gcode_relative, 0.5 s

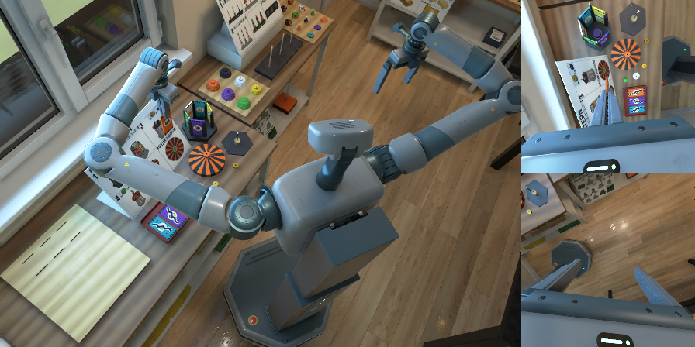R 361 -483 475, 0 0 -100, 0 -100 0, 128. L 619 314 347, -1 0 -100, -85 -53 0, 3. Base. Camera -291 456 1490, 42 -28 -87, -41 -91 9

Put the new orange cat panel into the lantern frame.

T1 G91 G1 X0.0 Y-0.5 Z-0.2
T2 G91 G1 X41.7 Y-106.6 Z-29.5 A0.0 B-0.1 C0.5 S0.0
